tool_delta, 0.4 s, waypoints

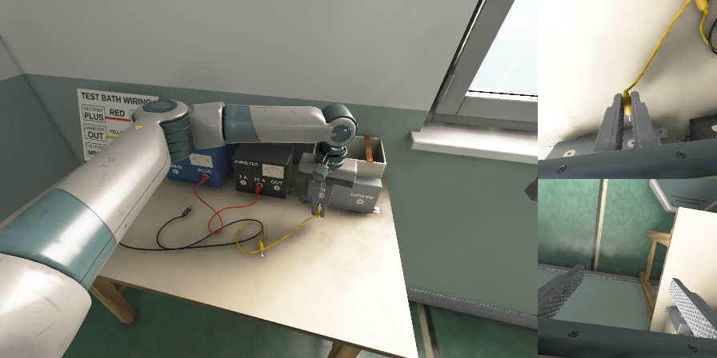R 463 249 249, 0 100 0, -97 0 23, 128. L 135 503 458, -1 100 -1, -96 -1 28, 12. Base. Head 14 40. Camera 1362, 0 65 76, 100 0 0

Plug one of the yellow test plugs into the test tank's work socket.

R500501500500500500500 L465500509501499495489 B500500500
